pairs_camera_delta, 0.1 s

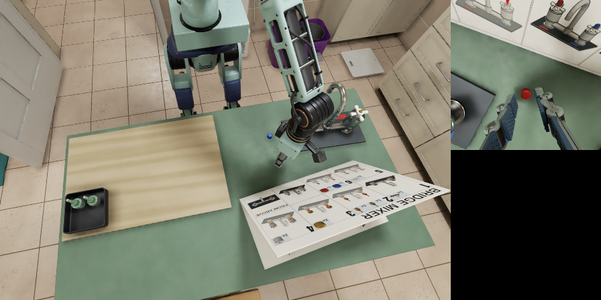R 187 27 764, -1 40 92, -59 74 -33, 32. Base. Camera 1639, 1 -40 -92

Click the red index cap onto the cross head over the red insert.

position x=+0 y=+6 z=+15 rotation rx=+0.0 ry=+0.0 rz=+0.0 | base forward=+0 left=+0 turn_left=+0.0
